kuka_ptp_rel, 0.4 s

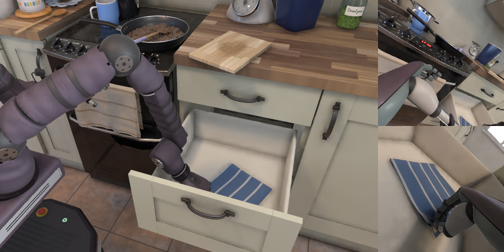R joints 35 44 -18 106 59 -26 -25, 337 -619 491, 0 0 -100, 9 -100 0, 0, tips 14 34 140, 21 45 141, 6 45 141, -13 42 136, -27 45 121. L joints -84 46 -23 135 31 -54 74, 414 -236 822, 25 -91 -33, -96 -27 -1, 114, tips 15 24 137, 21 -109 141, 4 -109 140, -13 -110 136, -28 -111 118. Torso joints 328. Camera -300 -817 1391, 72 26 -64, 34 -94 0

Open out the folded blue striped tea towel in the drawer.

R: PTP_REL {A1 -3.01, A2 -4.11, A3 -5.83, A4 -1.93, A5 7.92, A6 6.47, A7 -10.71}
